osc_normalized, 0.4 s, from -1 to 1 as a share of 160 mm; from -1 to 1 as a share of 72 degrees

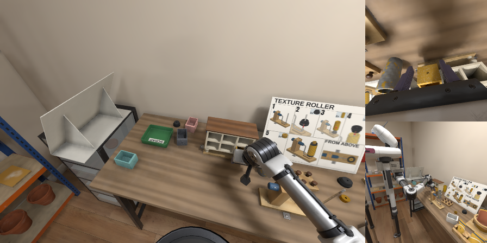R 647 -183 75, 43 -4 -90, 9 100 0, 65. Base. Camera 253 14 617, 75 12 -65, 16 -99 0

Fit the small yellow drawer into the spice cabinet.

[0.000, 0.000, 0.000, 0.000, 0.000, 0.000, 0.30, 0.000, 0.000, 0.000]
